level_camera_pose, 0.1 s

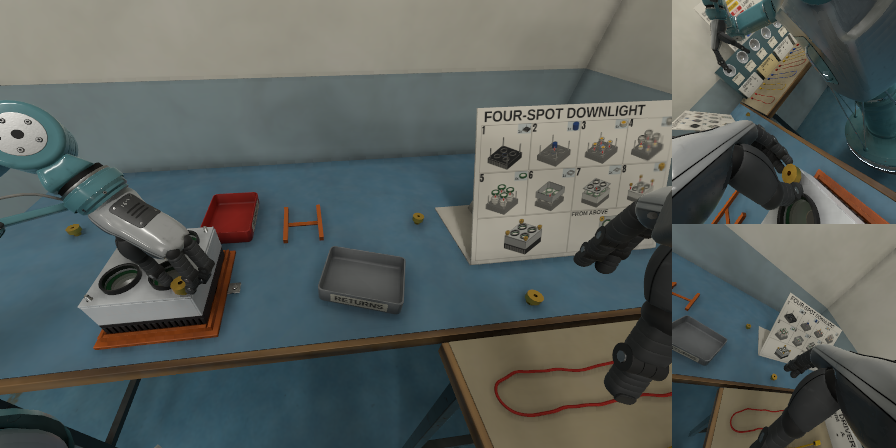R 208 189 116, 0 100 0, 46 0 89, 96, tips 15 -12 123, 21 106 124, 4 106 125. L -224 322 242, 0 100 0, -98 0 19, 25, tips 16 -26 124, 21 -66 126, 4 -66 125. Base. Camera 439, 0 66 75, 100 0 0
R552547279500600500546500589096t500500500i500500500m500500500 L444580311500600500402500519025t500500500i500500500m500500500 B500500500

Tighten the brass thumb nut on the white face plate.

L444580311500600500402500519019t500496500i500501500m500505500
